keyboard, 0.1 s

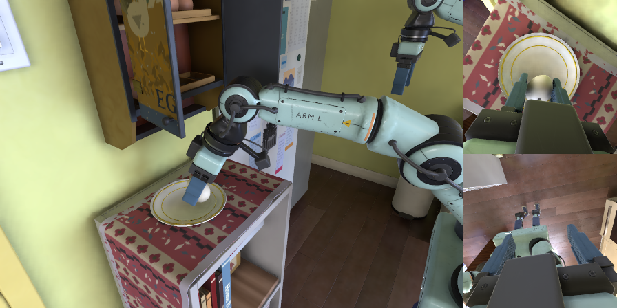R 486 240 817, 0 100 0, 60 0 80, 94. L -82 349 476, -43 90 12, 26 0 97, 42. Camera 394, -1 49 87, 100 2 0

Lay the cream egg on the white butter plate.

L> a1 f4 x4
